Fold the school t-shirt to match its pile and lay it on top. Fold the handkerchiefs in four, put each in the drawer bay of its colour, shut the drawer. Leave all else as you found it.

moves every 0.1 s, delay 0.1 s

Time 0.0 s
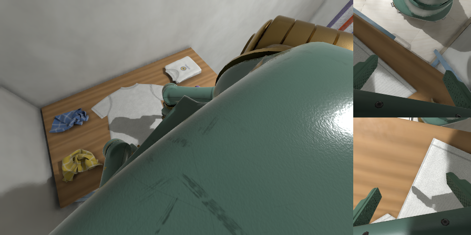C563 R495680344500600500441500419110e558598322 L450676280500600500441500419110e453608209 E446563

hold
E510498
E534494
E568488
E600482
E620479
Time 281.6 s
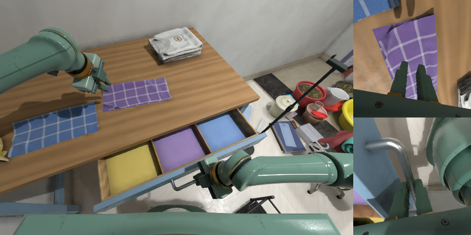C557 R519639273464593504539519410012e611582268 L435598349507593537517462591016e380552277 E500557

R507501482493500498500
R508501482493500498500
R508501482493500498500
R507501483494500498500
R506501486495500498500
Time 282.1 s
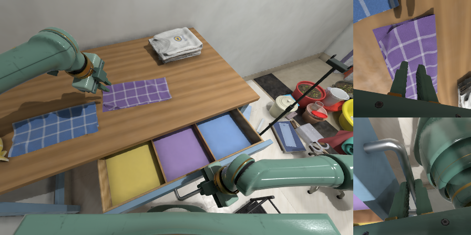C557 R522639265466594494539509409012e613581267 L435598349507593537517462591016e380552277 E500557

R505501488495500499500
R504501492
hold
hold
hold
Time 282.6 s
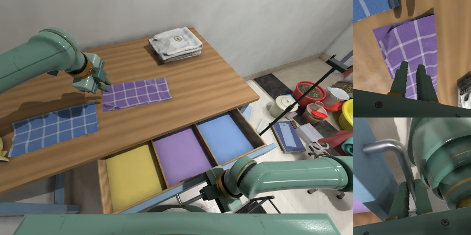C557 R524639262467594490540504408012e614581266 L435598349507593537517462591016e380552277 E500557

R502501495498500499500
R504501492497500498500
R504501491496500498500
R504501492496500498500
R503500494
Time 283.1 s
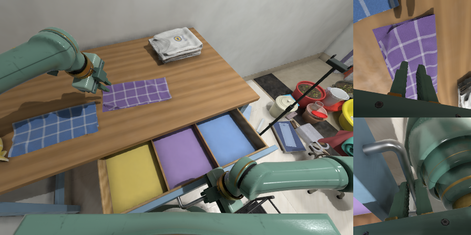C557 R524639260469594487540500408012e614581266 L435598349507593537517462591016e380552277 E500557

hold
hold
hold
R502501495497500499500
R504501492496500498500
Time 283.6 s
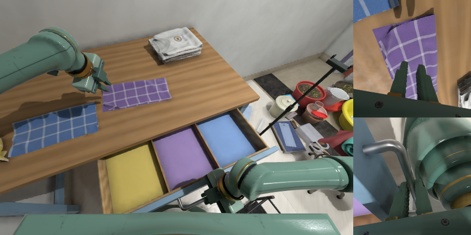C557 R525639259469594486540499408012e614581266 L435598349507593537517462591016e380552277 E500557

R504501491496500498500
R504501492496500498500
hold
R502501497
hold
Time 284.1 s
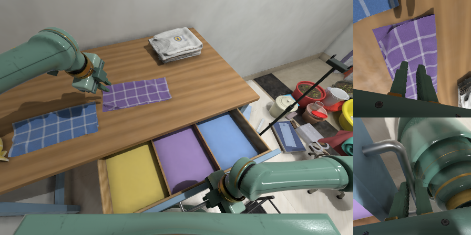C557 R526639256471594481540494408012e614581266 L435598349507593537517462591016e380552277 E500557

hold
R501501498499500499514
R501501498499500499512
hold
R500500499500500500500
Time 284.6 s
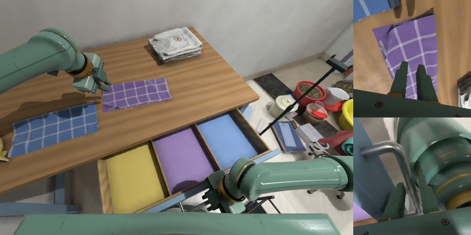C557 R526639256472594480539493408024e614581266 L435598349507593537517462591016e380552277 E500557

hold
hold
R501498500 L501500501500501500520
R501497500499500500500 L501500502499502501500
R500496500 L502500502499502502500
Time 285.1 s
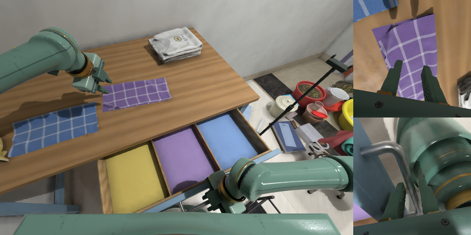C557 R526639256472594480539493408024e614581266 L435598349507593537518463591036e380552277 E500557

R500495500498500499500 L503499503499502502500
R500494500498500499500 L503499504499503502500
R500493501497500499500 L503500505498504502500
R501492501497500499500 L503501505498505502500
R501491501497500498500 L503501506498505503500
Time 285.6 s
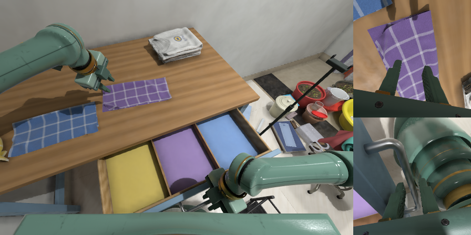C557 R526636256473593476539488409024e614579268 L437599351506594534525466591036e383552280 E500557

R500489501496501498500 L502500506499504503500
R499487502494501498500 L503500506498505503500
R498485502494501497500 L503500506498505503500
R497484503494501497500 L503499506498505503500
R497483504494502497500 L503499506498505503500
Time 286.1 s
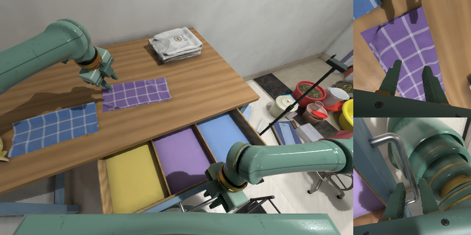C557 R526629257477592469537479410024e612576274 L438599354503595530535471589036e387552284 E500557

R497484505494502497500 L503500506498505503500
R496486508497504497500 L504501506498505503500
R494488512500507497500 L504501506498505503500
R491489517502509498500 L504501506498505503500
R488490522503510498500 L504500505499505502500
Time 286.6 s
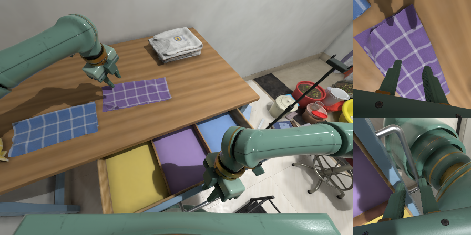C557 R524622262479592466528472408024e608571281 L440599358501597525544477587036e391552289 E500557

R486490526504510498500 L504500505499505503500
R484490529504510498500 L504500505498505503500
R483490530504510498500 L504501506498505503500
R482491530504510497500e482494516 L504501506498506502500
R482491530504511498500 L504501505498508502500
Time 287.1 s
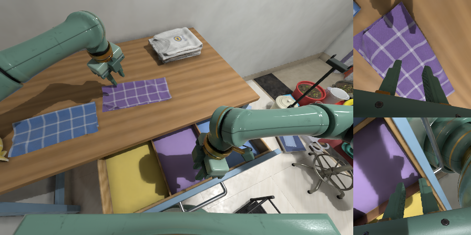C557 R516617277477594476509478403024e602567290 L442600361498598522554482583036e396552292 E500557

R482490528505513499500 L505501505498509502500
R481489528506515500500 L506501505498510502500
R480488529506516501500 L506501505498510501500
R478488530507517501500 L505502505498510501500
R478489530507518501500 L505503506498510502500
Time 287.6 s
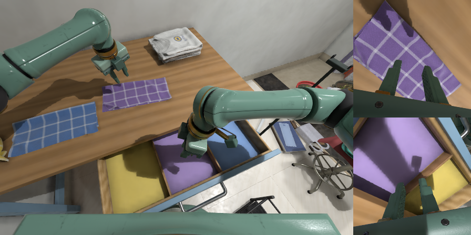C557 R505611292474596491483487402024e593563297 L445601364499598518568487573036e401552296 E500557

R477490530507517501500 L505504506498510502500
R477490531507517501500 L505503505498510502500
R476491531507517501500 L504503505498510501500
R476493530507517501500 L505503505498510501500
R475497530506517502500 L505504505498510502500
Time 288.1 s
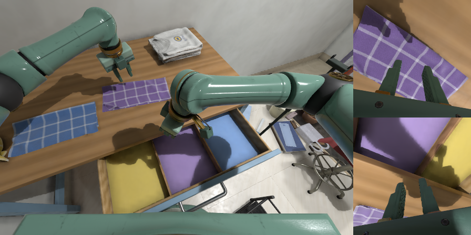C557 R493606309473596511453497412024e581558303 L447603367499599514580493559036e407553299 E500557

R473499532505517503500e472504504 L505504505498510502500
R471500533504516503500 L504504505498510501500
R470500534505516503500 L504505505499510501500
R469499534505516504500 L504505504499510502500
R470499533505516504500 L503505503498510502500
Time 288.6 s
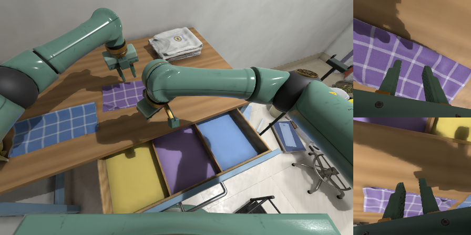C557 R478606326475593527429501430024e565558305 L450606370499599510590497543036e414553301 E500557

R471499532505517504500 L503505503498510502500
R473499530505517504500 L502506503498509501500
R477500525505516504500 L502506502498507501500
R480502521505515503500 L501506502498504501500
R485504516504512502500 L501507502498502500500
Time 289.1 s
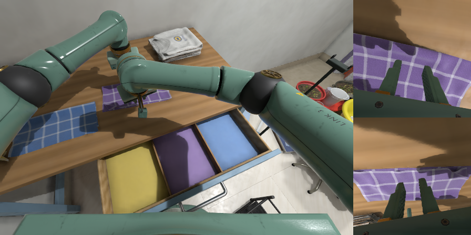C557 R464606342480589540411500454024e547558304 L451609372497600506596501528036e420554303 E500557

R490506512503509502500 L500508502
R494508510503506501500 L500508502499500499500
R496510510502505501500 L501507502
R498511508502504501500 L501506501499500499500
R499510505502503501500 L501506501
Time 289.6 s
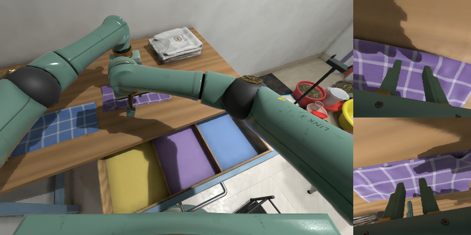C557 R459610348484587547405500468024e537559301 L451614373499600504596500527036e424555304 E500557

R500508503501502500500 L501505501499500500500
R501507502501502500500 L500504500
R501504501
hold
hold
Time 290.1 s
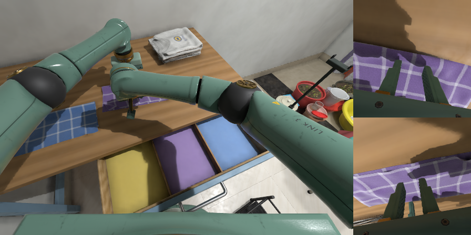C557 R459614350485586549404500471024e535561300 L451616373499600502596500527036e427556304 E500557

hold
hold
L500499500
hold
L501499500
L501499500
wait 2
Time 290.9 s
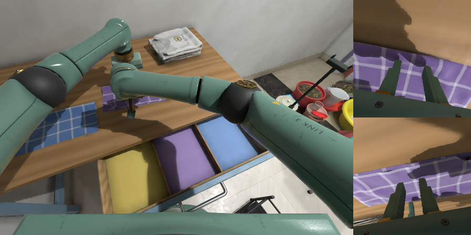C557 R459614350485586549404500471024e535561300 L452616374499600502596500527036e427556304 E500557

R500504499500500500512 L500503500
R500507499 L500506500
R500505499
hold
hold
hold
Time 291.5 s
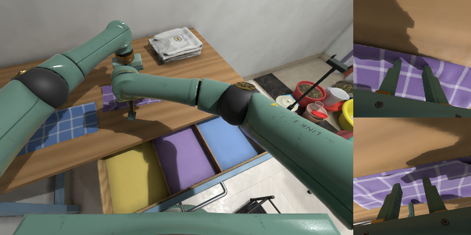C557 R459616350485586549404500471036e535562299 L452618374499600502596500527036e428556304 E500557

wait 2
R500503500 L501503500
R500507500 L501506500
R499509500 L501507500
R499507499 L501506499
R500504499 L501504499
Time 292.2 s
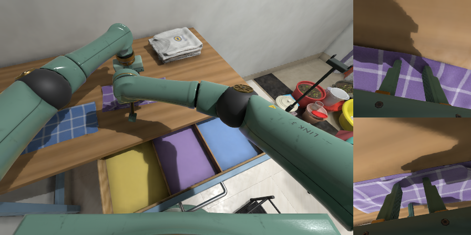C557 R459619350485586549404500471036e534563298 L452620374499600502596500527036e429557304 E500557

hold
hold
R500502499499500500497 L500501500500500500497
hold
R500502500500500500497 L500502499500500500497
